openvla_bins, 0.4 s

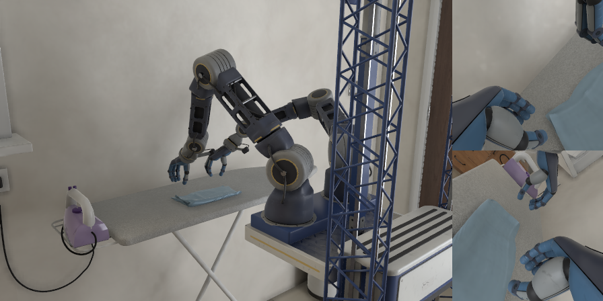R -42 94 1780, -9 95 28, -97 -2 -24, 28, tips 12 19 104, 18 60 105, 3 60 105, -11 60 103. L -172 112 1660, -4 95 32, 68 26 -69, 28, tips 12 -19 104, 17 -60 106, 3 -60 105, -10 -60 102. Camera 1498, 0 -97 -25

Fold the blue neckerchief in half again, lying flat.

110 136 140 126 69 98 88 128 128 128 128 128 128 128 128 128 128 128 128 116 133 147 118 130 121 89 128 128 128 128 128 128 128 128 128 128 128 128
